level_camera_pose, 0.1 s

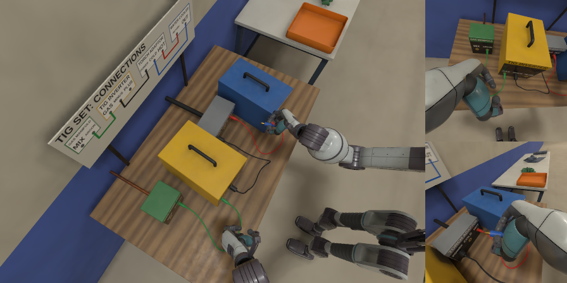R 259 953 493, -60 79 10, 28 9 96, 1, tips 23 42 133, 27 71 135, 9 56 79. L 130 937 40, 54 75 39, 84 -48 -26, 11, tips 24 -36 133, 26 -81 135, 9 -54 93. Base. Camera 1211, 0 92 40, 100 0 0
R565738373440579510528509596001t500500500i500500500m500500500 L532734260554575539584452474011t500500500i500500500m500500500 B500500500

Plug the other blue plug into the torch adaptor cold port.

R558747371442580512533510594000t504519490i504481489 L532734260554575539584452474012i499499500m500500499
